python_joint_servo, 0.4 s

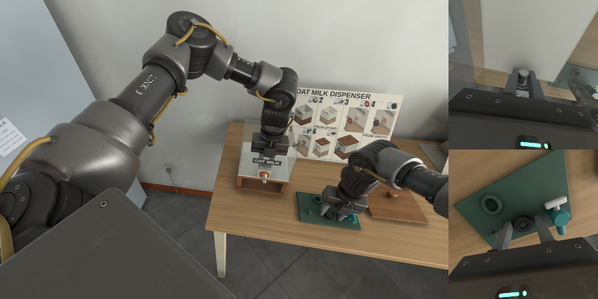R joints 85 -3 -115 57 -66 9 -45, 592 -50 22, 0 0 -100, 31 -95 0, 47. L joints 105 23 -121 93 -63 16 8, 547 205 138, -7 -3 -100, 48 -88 0, 21. Torso joints 795. Base. Camera 115 50 654, 56 43 -71, 61 -79 0
right.servo_j([1.485, -0.050, -2.010, 0.999, -1.157, 0.154, -0.784])
right.gripper.move(0.047)
left.servo_j([1.824, 0.398, -2.117, 1.617, -1.107, 0.287, 0.133])
left.gripper.move(0.021)
torso.move(0.795)
base.move(0.000, 0.000, 0.000)

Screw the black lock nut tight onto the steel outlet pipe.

right.servo_j([1.485, -0.052, -2.012, 0.996, -1.155, 0.156, -0.792])
right.gripper.move(0.009)
left.servo_j([1.825, 0.399, -2.116, 1.618, -1.107, 0.288, 0.135])
left.gripper.move(0.000)
